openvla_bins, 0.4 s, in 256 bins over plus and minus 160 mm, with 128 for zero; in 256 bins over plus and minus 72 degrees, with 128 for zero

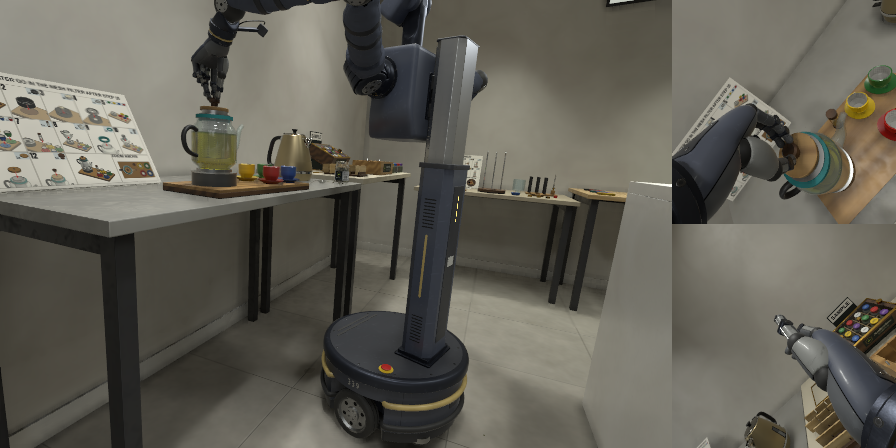R 325 -582 1871, -86 -5 -51, -45 -41 79, 0, tips 64 96 80, 23 80 105, 5 84 111, -13 79 106, -32 68 91. L -324 -345 986, -8 98 20, 69 20 -70, 16, tips 15 -32 124, 23 -62 125, 6 -64 126, -10 -41 62, -22 -39 56. Base. Camera 931, 7 -98 -19

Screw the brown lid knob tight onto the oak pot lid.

128 128 128 128 128 128 0 128 128 128 128 128 128 128 128 128 128 128 128 128 128 128 128 128 128 122 209 145 2 128 128 128 128 128 128 128 128 128 128 128 128 128 128 128 128 128 128
